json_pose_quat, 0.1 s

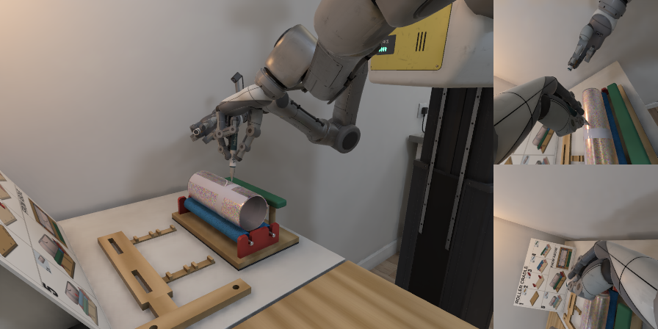R 545 -163 210, 47 88 -5, 73 -42 -53, 3, tips 17 40 134, 25 59 135, 7 59 135, -11 46 60. L 492 -14 185, 19 8 -98, -68 73 -7, 2, tips 17 -40 133, 26 -57 135, 6 -59 136, -11 -47 60. Base. Camera 633 617 351, -25 -93 -28, -97 26 1
{"right": {"position": [0.545, -0.163, 0.210], "rotation": [0.504, -0.701, -0.184, -0.470], "gripper": 0.003, "thumb": [0.017, 0.040, 0.134], "index": [0.025, 0.059, 0.135], "middle": [0.007, 0.059, 0.135], "ring": [-0.011, 0.046, 0.060]}, "left": {"position": [0.492, -0.014, 0.185], "rotation": [0.101, -0.368, 0.924, 0.002], "gripper": 0.002, "thumb": [0.017, -0.040, 0.133], "index": [0.026, -0.057, 0.135], "middle": [0.006, -0.059, 0.136], "ring": [-0.011, -0.047, 0.060]}, "base": [0.000, 0.000, 0.000]}

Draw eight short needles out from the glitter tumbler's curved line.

{"right": {"gripper": 0.000, "thumb": [0.012, 0.052, 0.129], "index": [0.024, 0.055, 0.134], "middle": [0.006, 0.050, 0.131]}, "left": {"position": [0.494, -0.015, 0.188], "gripper": 0.000, "thumb": [0.017, -0.047, 0.131], "index": [0.025, -0.053, 0.133], "middle": [0.006, -0.054, 0.134]}}
